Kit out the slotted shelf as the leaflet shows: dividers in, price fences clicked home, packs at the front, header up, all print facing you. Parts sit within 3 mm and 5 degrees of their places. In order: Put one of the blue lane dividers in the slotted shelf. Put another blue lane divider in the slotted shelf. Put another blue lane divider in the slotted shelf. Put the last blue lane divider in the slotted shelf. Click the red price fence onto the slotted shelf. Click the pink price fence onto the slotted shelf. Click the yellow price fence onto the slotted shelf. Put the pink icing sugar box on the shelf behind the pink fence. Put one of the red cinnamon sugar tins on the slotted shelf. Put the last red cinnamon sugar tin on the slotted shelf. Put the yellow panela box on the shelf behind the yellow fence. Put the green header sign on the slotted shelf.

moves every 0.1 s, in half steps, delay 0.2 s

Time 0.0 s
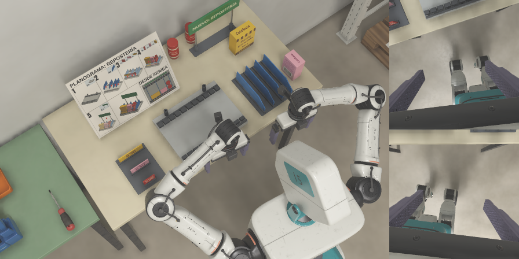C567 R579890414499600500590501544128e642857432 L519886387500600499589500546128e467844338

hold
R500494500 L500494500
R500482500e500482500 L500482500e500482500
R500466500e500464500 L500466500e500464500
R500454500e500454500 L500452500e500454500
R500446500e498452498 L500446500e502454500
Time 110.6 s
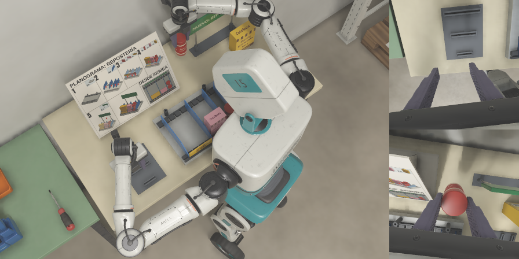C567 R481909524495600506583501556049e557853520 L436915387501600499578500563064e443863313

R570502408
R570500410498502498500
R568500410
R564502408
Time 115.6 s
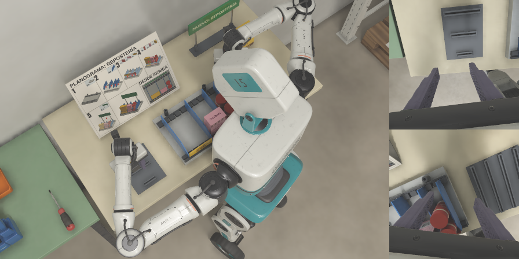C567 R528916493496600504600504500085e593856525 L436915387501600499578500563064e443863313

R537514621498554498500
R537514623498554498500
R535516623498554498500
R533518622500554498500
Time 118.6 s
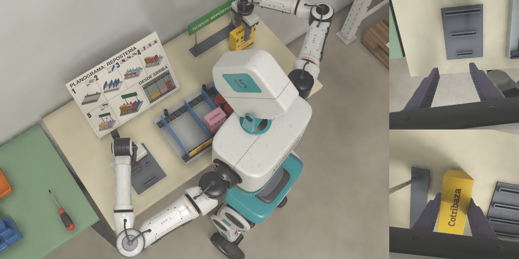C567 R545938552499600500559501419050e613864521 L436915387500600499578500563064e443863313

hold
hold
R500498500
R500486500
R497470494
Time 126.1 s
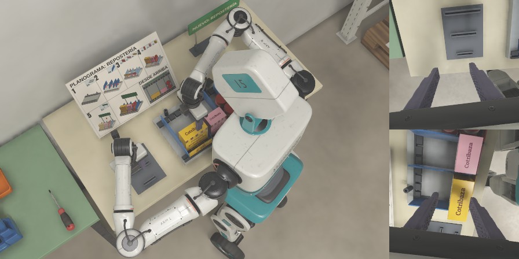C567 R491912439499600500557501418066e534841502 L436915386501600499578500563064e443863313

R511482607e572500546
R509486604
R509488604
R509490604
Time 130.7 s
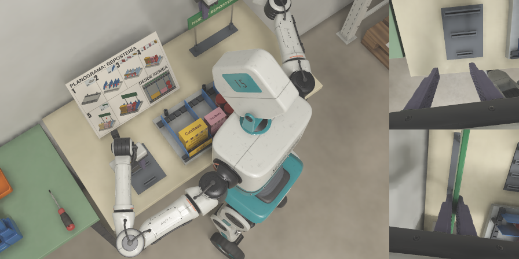C567 R503902553500600501557501418009e570850523 L436915387500600499578500563064e443863313

R469454416
R464476409
R462492407
R461502403
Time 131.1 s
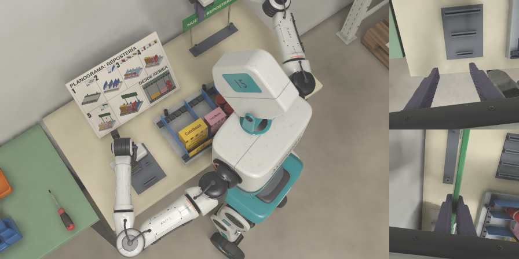C567 R497890539500600501557501418009e568843521 L436915386500600499578500563064e443863313

R461504401
R461504401
R459502399e460486481
R457502397
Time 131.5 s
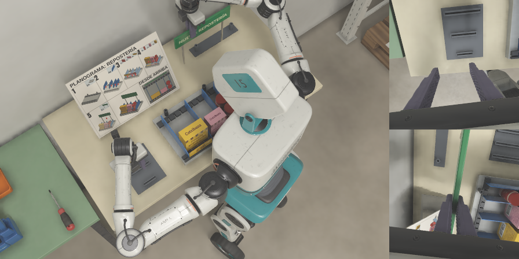C567 R490890521500600501557501418009e563842520 L436915387500600499578500563064e443863313

R459500397
R461500397
R461500397
R461502397
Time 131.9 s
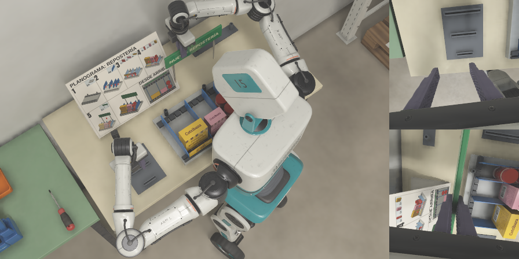C567 R480891496500600501557501418009e553839515 L436915387500600499578500563064e443863313

R464508407
R469512420
R481518445
R492522473
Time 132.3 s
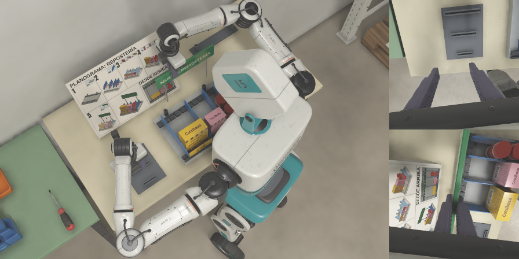C567 R472892474500600501557501418009e541838507 L436915386500600499578500563064e443863313

R497518492
R500508500
hold
hold
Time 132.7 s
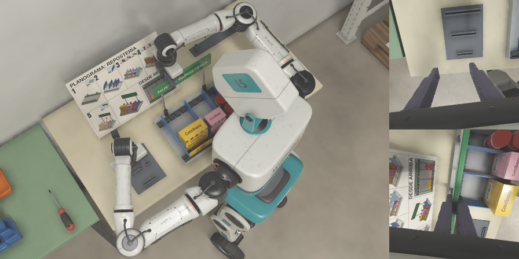C567 R470896469500600500557501418009e536839504 L436915387500600499578500563064e443863313

R502506500
R502514502
R502518502
R500518500
R500512498
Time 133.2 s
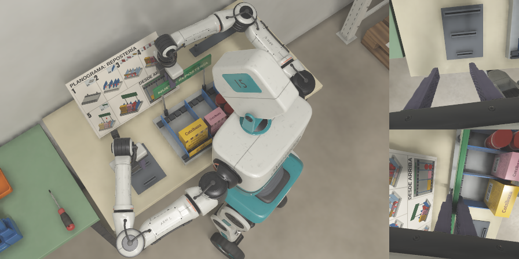C567 R470898469500600500557501418009e537840504 L436915387500600499578500563064e443863313

hold
hold
hold
R500512500
R500526500
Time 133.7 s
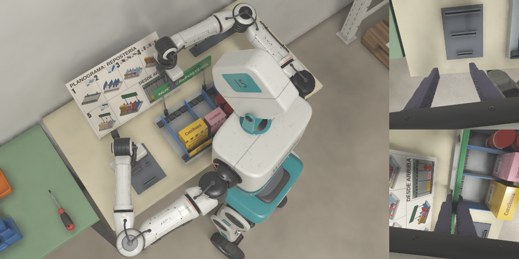C567 R470901469500600501557501418009e536841505 L436915387500600499578500563064e443863313

R500532500
R500530500
R500522500
R500514500500500500526e500500500
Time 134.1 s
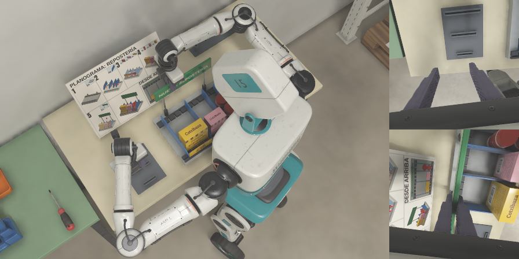C567 R470905469500600501557501418009e536843505 L436915387500600499578500563064e443863313

R500506500
hold
hold
R500498502
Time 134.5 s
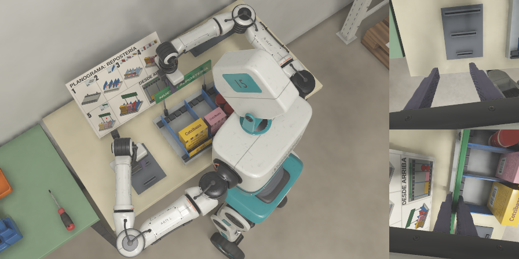C567 R470908469500600501557501418021e536844506 L436915386500600499578500563064e443863313

R500486502
R498468500
R500440500
R504416500
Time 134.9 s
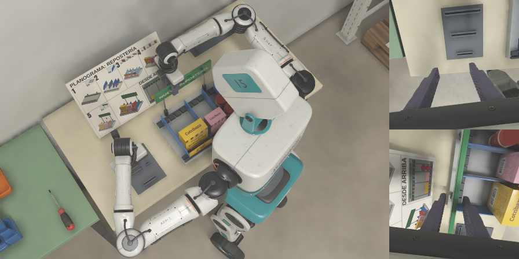C567 R470908469500600501557501418035e536844506 L436915387500600499578500563064e443863313

R518408494
R533414489
R556448479
R576486469
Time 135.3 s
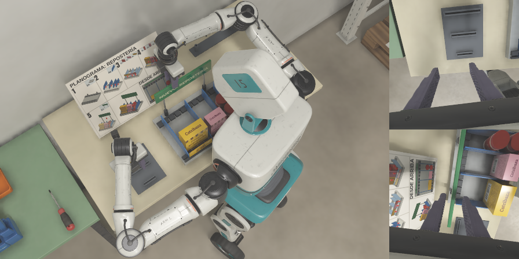C567 R472891469500600501557501418035e538837504 L436915387500600499578500563064e443863313

R583518467
R577534467e538502527
R560532475
R539520485
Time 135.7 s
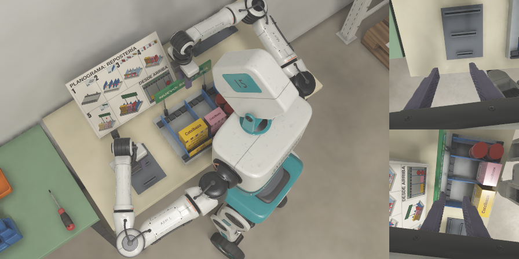C567 R486886463499600501557502418035e546833508 L436915387501600499578500563064e443863313

R518510494
hold
R500502500
hold
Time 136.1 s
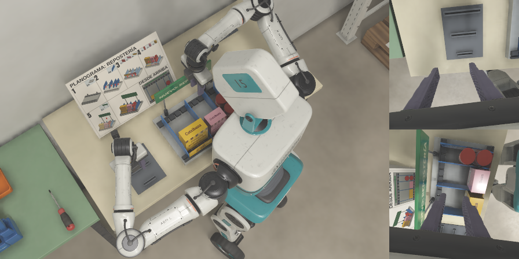C567 R496891460499600501557501418035e550833511 L436915387501600499578500563064e443863313

R500502500500498500500
R504504500500492500500
R508510503500484500500
R515518507500472500500
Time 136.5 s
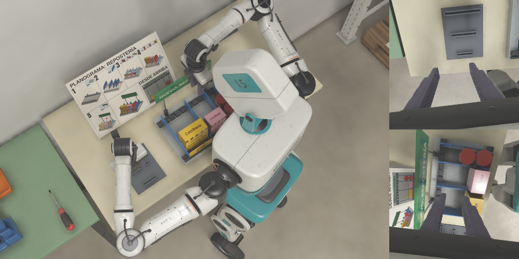C567 R496891460500600501557501418035e550834511 L436915386500600499578500563064e443863313

R523528508500458500500
R531538509500444500500
R535546511500434500500
R539546513500430498500
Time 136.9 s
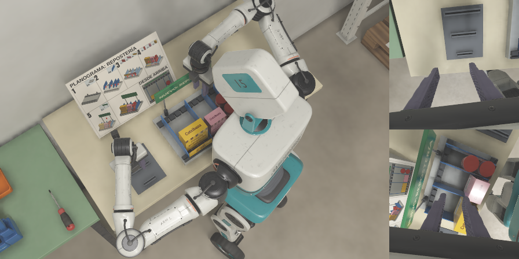C567 R500896461499600501577501436035e552837514 L436915387501600499578500563064e443863313

R539544515500428498500
R539544513500428500500e532532519
R539544511500428500500e534528517
R537544513500430500500
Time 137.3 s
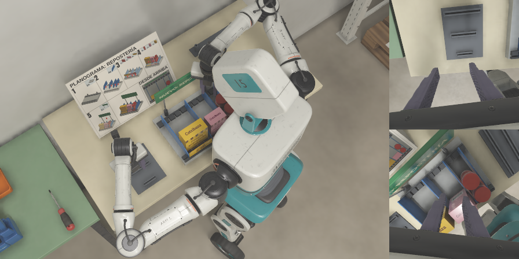C567 R509906464499600500599501484035e558846519 L436915387501600499578500563064e443863313

R535544513500432498500
R533540511500438498500
R527532510502448500535
R519522506502464500500
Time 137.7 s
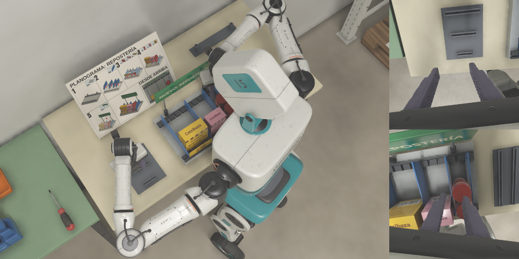C567 R517916467499600500593501536035e565853523 L436915387501600499578500563064e443863313

R510512505500480500500
R504506502500492500500
R502502500500498500500
hold
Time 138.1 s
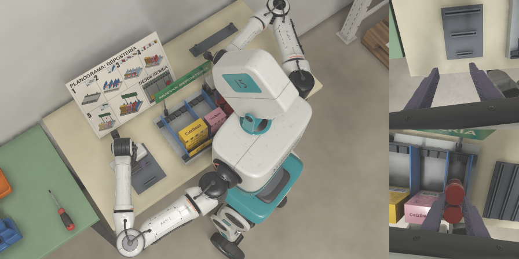C567 R521920469499600500582501557047e570858524 L436915387501600499578500563064e443863313

hold
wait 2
R500514500
R500528500
R502546500
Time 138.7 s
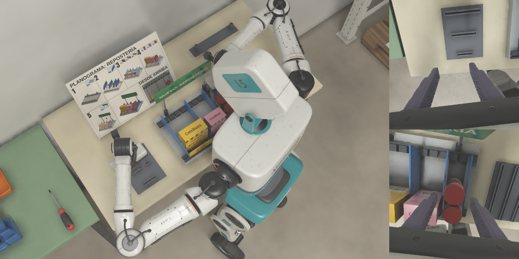C567 R521920469499600500582501557070e570858524 L436915387500600499578500563064e443863313

R500556502
R500548502
R500534500500500500500e500510500
R500518500
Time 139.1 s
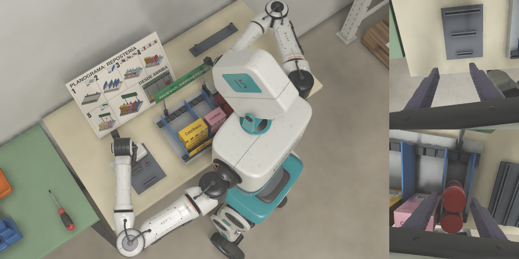C567 R521931469499600500582501557070e570863525 L436915387500600499578500563064e443863313

hold
hold
R500498500500500500470
hold
R500500500
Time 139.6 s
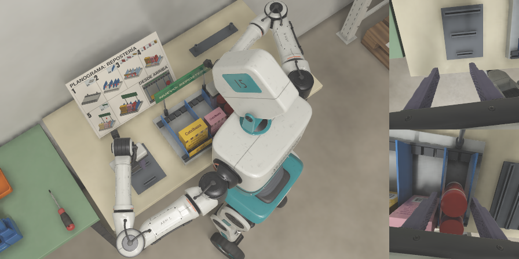C567 R521934469499600500582501557070e570864525 L436915387500600499578500563064e443863313

hold
hold
hold
hold
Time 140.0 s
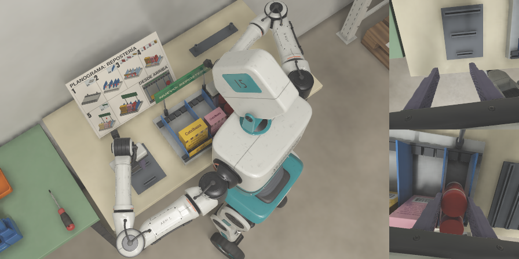C567 R521934469499600500582501557049e570864525 L436915387500600499578500563064e443863313

R502496500
R502492498
R502492498
R502498496
R502506498
R500510498
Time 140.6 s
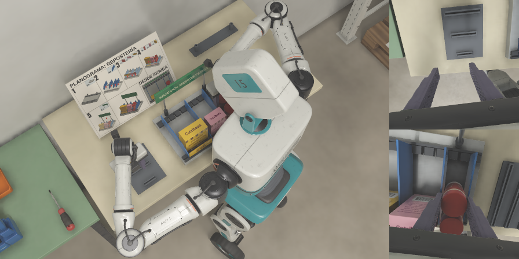C567 R521933469499600500582501557049e570864525 L436915387500600499578500563064e443863313

hold
hold
R500504500500500500521
hold
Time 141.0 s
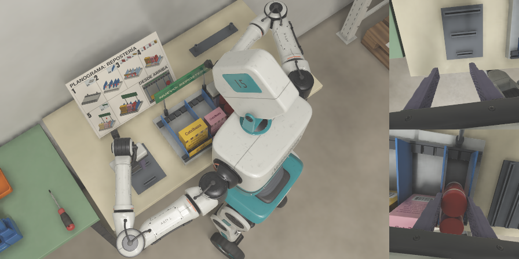C567 R521934469499600500582500557049e570864525 L436915387500600499578500563064e443863313

hold
hold
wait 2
R500498500
R498488500
